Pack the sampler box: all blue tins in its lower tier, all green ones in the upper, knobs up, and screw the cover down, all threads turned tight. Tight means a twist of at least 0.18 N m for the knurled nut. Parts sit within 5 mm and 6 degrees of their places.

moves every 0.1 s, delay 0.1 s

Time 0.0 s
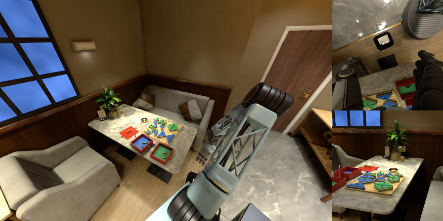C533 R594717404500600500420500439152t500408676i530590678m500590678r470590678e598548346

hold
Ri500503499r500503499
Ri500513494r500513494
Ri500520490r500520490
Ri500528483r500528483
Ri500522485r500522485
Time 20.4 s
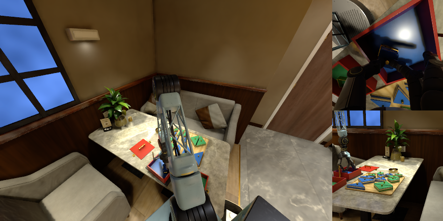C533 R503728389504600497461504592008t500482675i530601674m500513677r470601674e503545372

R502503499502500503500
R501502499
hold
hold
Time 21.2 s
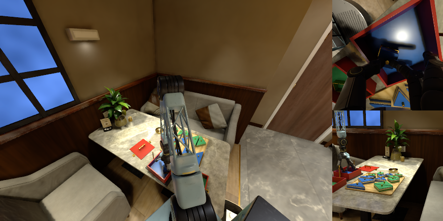C533 R503730388500600500461500592008t500482675i530601674m500513677r470601674e507546375

R500506500
R500504500
R500503500
hold
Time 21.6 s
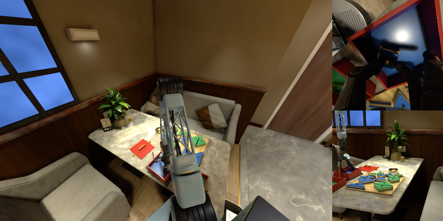C533 R503733388500600500461500592008t500482675i530601674m500513677r470601674e507548376

hold
Rt500506498m500491496
Rt500502499m500497499
R500499501t500499500m500501500
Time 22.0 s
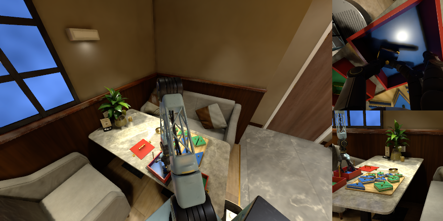C533 R503733388500600500461500592008t500482675i530601674m500514677r470601674e507549377

hold
Rt500499500m500501500
Rt500499500
R500497500
R500493499
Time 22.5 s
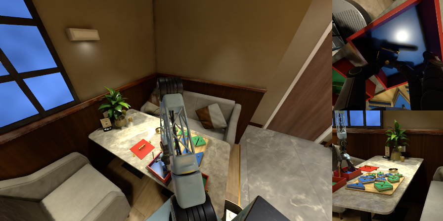C533 R503733388500600500461500592012t500480675i530601674m500515677r470601674e507548377

R501482499
R501470499t500498500i500508495m500503500r500508495
R501456500t500496500i500514491m500506500r500514491
R502450501500502500500i500514491m500507501r500514491
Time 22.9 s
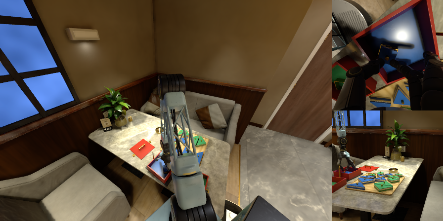C533 R504726388500600500461500592013t500479675i530602674m500516677r470602674e509542371

R508458504500506500500i500514490r500514490
R516472506499511500500t500498501i500511491r500511491
R531485511499520500500i500508493r500508493
R544493515499529500500e529497500
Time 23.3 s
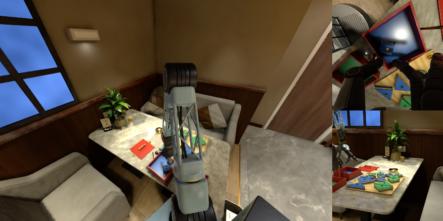C532 R507709390500600501468499595023t500476675i530620661m500522678r470620661e517529357

R555501519500536500500i500505496r500505496e531504508
R560506524500540500500
R562509525500541500500
R562509525500541500500
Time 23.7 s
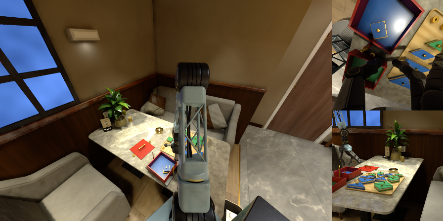C533 R528709397500600500516500599024t500475676i530623658m500522678r470623658e529530359

R562509524500541499500
R563509525500541499500
R563509524500541499500
R563510523501541499500
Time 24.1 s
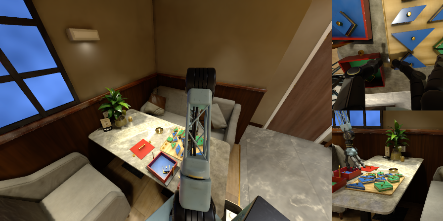C533 R554712408500600499569501572024t500475676i530625657m500522678r470625657e540536366

R558514521501538499500
R549518519501533499500
R534523513501522499500
R518524507501512499500
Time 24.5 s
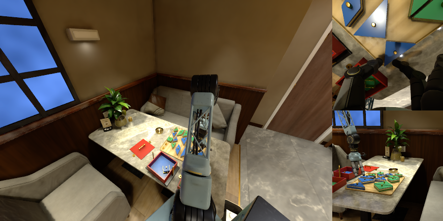C533 R578718417499600499597501525024t500475676i530625657m500522678r470625657e548546374

R505517502
R500509501
R499503500
R499502499500500500500
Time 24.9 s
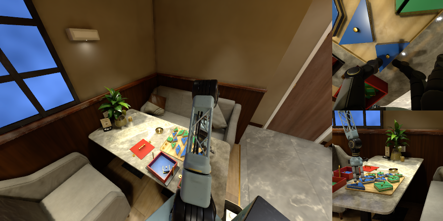C533 R582725419500600500599500514024t500475676i530625657m500523678r470625657e551552379

hold
hold
hold
R501505499t500501499
R501511499t500504499i500498501m500496499r500498501
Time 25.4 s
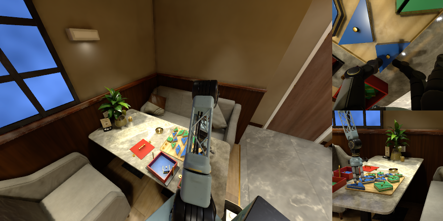C533 R582726419500600500599500514024t500475676i530625657m500523678r470625657e551552379

R501517500t500502500i500499500m500499500r500499500
R500519500t500501500m500498500
R499517500t500505499i500498502m500493498r500498502
R499513500t500502500i500501499m500498500r500501499
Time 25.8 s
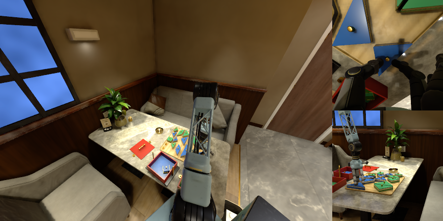C533 R583732419500600500599500514021t500477676i530623657m500521678r470623657e553557382

R500509500t500502500i500501500m500498500r500501500
R500506500t500504499i500497503m500495499r500497503
R500503500t500502500i500501500m500499501r500501500
R500502500t500504501m500502501
